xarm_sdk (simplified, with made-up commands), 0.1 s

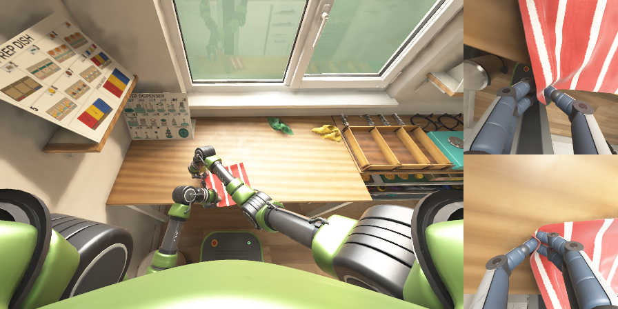R 472 171 798, 3 -9 -100, 28 -95 10, 0, tips 0 -13 146, 12 2 147, -12 -1 146. L 307 99 830, 2 -7 -100, 27 -96 7, 0, tips 0 10 145, 12 -3 147, -12 -1 146. Base. Head 0 58. Camera 100 1 1640, 53 0 -85, 0 -100 0
right.set_servo_cartesian([471.8, 171.2, 798.2, 174.5, -0.3, 16.6])
right.set_gripper_position(0)
right.move_thumb(0.0, -12.9, 145.5)
right.move_index(11.5, 1.5, 146.7)
right.move_middle(-11.5, -0.8, 146.2)
left.set_servo_cartesian([307.1, 99.3, 830.4, 176.0, 0.0, 15.8])
left.set_gripper_position(0)
left.move_thumb(0.0, 9.8, 144.9)
left.move_index(11.5, -3.2, 146.9)
left.move_middle(-11.5, -1.2, 146.4)
base.move(0.0, 0.0, 0.0)
head.move(-0.1, 58.0)

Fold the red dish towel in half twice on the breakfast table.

right.set_servo_cartesian([471.4, 168.2, 794.6, 174.0, -0.1, 16.6])
right.move_thumb(0.0, 16.8, 127.7)
right.move_index(11.5, -22.1, 132.9)
right.move_middle(-11.5, -23.1, 132.5)
left.set_servo_cartesian([307.4, 99.3, 830.4, 176.0, 0.0, 15.8])
left.set_gripper_position(3)
left.move_thumb(0.0, -19.3, 127.1)
left.move_index(11.5, 21.2, 132.5)
left.move_middle(-11.5, 21.6, 132.4)
base.move(-0.1, 0.1, 0.0)
